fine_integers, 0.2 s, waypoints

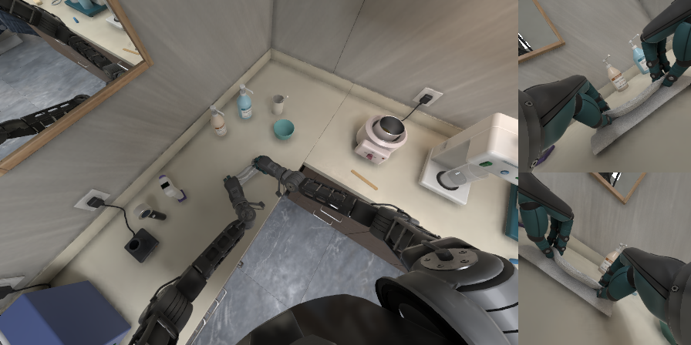R 552 -159 917, 56 30 -77, 68 35 64, 2, tips 15 34 126, 21 51 126, 4 50 127, -12 47 121. L 528 -29 917, 64 1 -76, -76 -4 -64, 1, tips 14 -36 126, 21 -53 126, 3 -51 128, -12 -47 122. Base. Camera 213 -24 1696, 35 -16 -92, -41 -91 0
55231,-15884,91719,13865,22791,8302,193,1469,3382,12584,2141,5103,12582,353,5049,12743,-1231,4681,12147,52833,-2852,91659,-18587,17737,-6675,122,1401,-3573,12552,2079,-5325,12647,345,-5064,12757,-1222,-4692,12185,0,0,0

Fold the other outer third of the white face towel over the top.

55318,-15682,91754,14885,24318,5746,3294,1548,2170,12479,2106,7253,12575,433,6912,12564,-1273,7111,12180,52753,-2846,91678,-20171,19076,-4712,3319,1454,-2138,12448,2123,-7231,12661,373,-6968,12595,-1259,-6910,12198,-4,-18,6
